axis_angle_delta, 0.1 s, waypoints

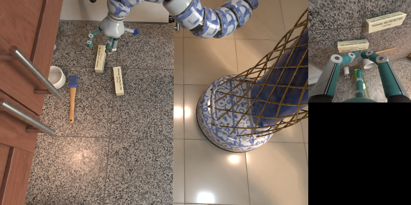R 808 47 101, 35 27 -89, 41 81 41, 38, tips 0 -11 146, 10 6 146, -51 30 146. Camera 602 582 967, 1 -34 -94, -100 -3 0

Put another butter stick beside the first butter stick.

position: 1.0 0.1 -4.0; rotation: 0.03 -0.12 0.99 0.5; gripper: 3.9; thumb: 0.0 0.0 0.0; index: 0.0 0.0 0.0; middle: 0.0 0.0 0.0
